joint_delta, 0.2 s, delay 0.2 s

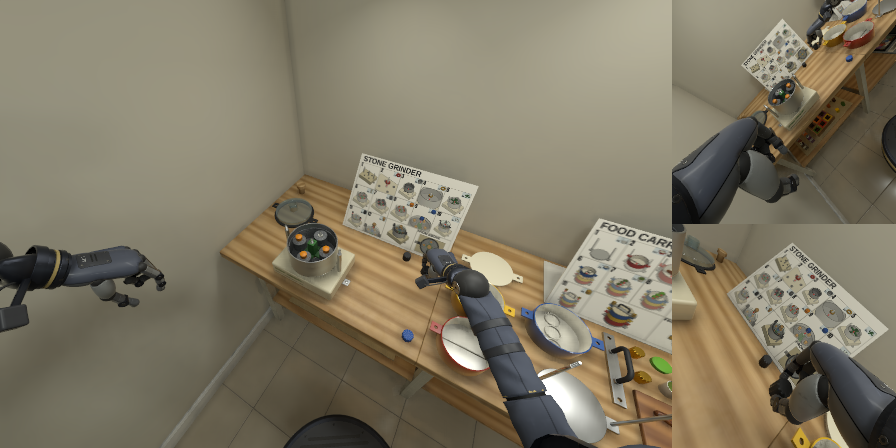R joints 0 21 -3 96 -164 44 -173, 545 -308 104, 24 1 -97, 97 -1 24, 12, tips 15 28 124, 15 65 125, 6 45 62, -10 43 56, -22 42 51. L joints 44 99 -59 121 112 -42 -40, 384 362 320, 0 -1 -100, -64 76 -1, 19, tips 15 -23 124, 15 -71 125, 6 -43 74, -10 -41 66, -21 -39 60. Torso joints 867. Base. Head -3 47. Camera 123 -4 779, 68 -4 -73, -5 -100 0

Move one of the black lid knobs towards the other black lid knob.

R492503503511501501502488t501511497i501489497r500500500l500500500 L500507497506504505497499t500500500i500500500m500500500r500500500l500500500 B500500498 E501500
